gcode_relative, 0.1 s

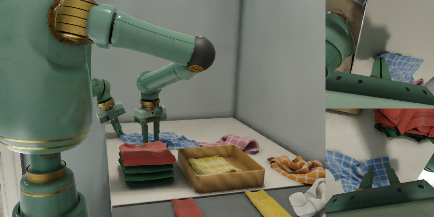R 348 -117 854, 5 4 -100, -100 2 -5, 36. L 333 100 822, 31 -20 -93, 90 -24 35, 2. Base. Camera -233 -977 1222, 58 78 -24, 81 -59 1

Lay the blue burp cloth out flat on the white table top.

T1 G91 G1 X-6.9 Y2.6 Z-6.2 A0.2 B0.6 C0.2 S36.1
T2 G91 G1 X0.0 Y0.0 Z0.0 A0.0 B0.0 C0.0 S0.0
